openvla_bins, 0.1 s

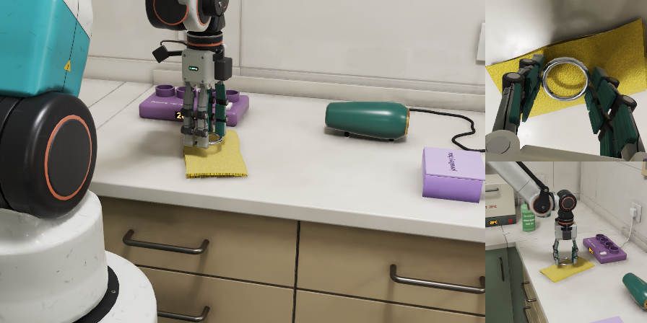R -70 -58 1189, -2 92 39, 40 -35 84, 61. Camera 470, 1 -92 -40

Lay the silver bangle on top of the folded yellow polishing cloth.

129 132 130 128 128 128 109
